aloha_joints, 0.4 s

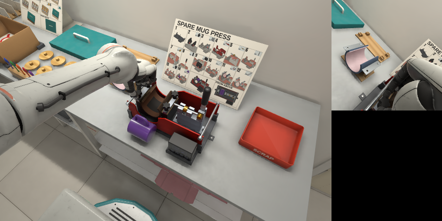R joints -9 0 115 3 34 -26, 601 132 155, -1 1 -100, 95 31 0, 10, tips 22 44 176, 22 88 178, 9 62 101, -14 57 90, -30 56 81. Torso joints 408. Base. Camera 223 -234 730, 50 31 -81, 51 -86 -2
[-0.159, -0.005, 2.006, 0.055, 0.595, -0.457, 0.07, 0.022, 0.044, 0.176, 0.022, 0.088, 0.178, 0.009, 0.062, 0.101, -0.014, 0.057, 0.090, -0.030, 0.056, 0.081, 0.408, 0.000, 0.000, 0.000]

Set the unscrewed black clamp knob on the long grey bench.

[-0.092, 0.031, 1.956, 0.304, 0.729, -0.990, 0.00, 0.024, 0.063, 0.170, 0.025, 0.069, 0.172, 0.009, 0.062, 0.094, -0.014, 0.058, 0.083, -0.030, 0.058, 0.076, 0.408, 0.000, 0.000, 0.000]
